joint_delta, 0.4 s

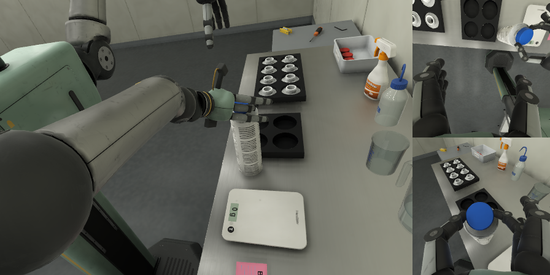R joints 107 9 -107 114 -25 -30 -146, 483 236 275, 42 74 -52, 87 -49 1, 45, tips 0 -35 144, 23 77 145, 0 28 146, -23 78 145. L joints -1 142 16 112 -75 52 -142, 408 384 425, 0 0 -100, 0 -100 0, 126, tips 0 76 145, 23 -74 147, 0 -74 147, -23 -74 147. Torso joints 830. Camera 590 -323 654, -30 71 -64, 95 22 -20

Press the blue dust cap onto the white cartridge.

R536459527450399592573485t500534488m500453475r500500500 L500500499500500500499500
